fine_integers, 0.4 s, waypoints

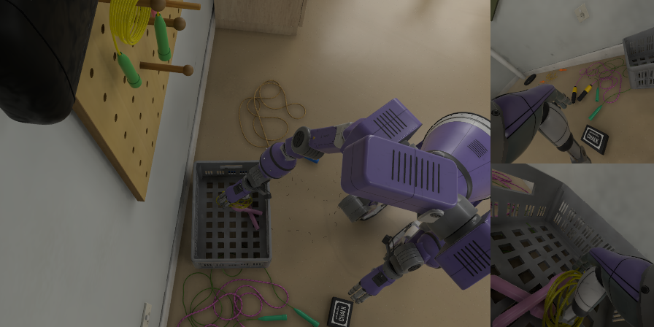R 455 -445 71, 0 1 -100, 95 -31 0, 84, tips 15 1 125, 21 101 124, 4 99 125, -12 93 121. L 335 99 334, 0 0 -100, -100 0 0, 96, tips 15 12 123, 21 -106 124, 4 -106 125, -13 -107 122. Camera 786 -4 2034, -22 -26 -94, -78 62 1
45523,-44494,7116,-25368,-18436,-64,8425,1481,68,12488,2088,10077,12409,363,9907,12451,-1244,9349,12150,33540,9942,33450,22203,-22186,-34,9600,1505,1198,12309,2110,-10566,12423,397,-10620,12530,-1256,-10690,12154

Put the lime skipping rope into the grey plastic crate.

45538,-44400,7421,-25381,-18418,-32,6699,1509,818,12543,2078,8846,12645,364,9174,12525,-1244,8771,12147,33536,9933,33450,22203,-22186,-33,9600,1505,1197,12309,2111,-10564,12424,397,-10618,12530,-1255,-10690,12154
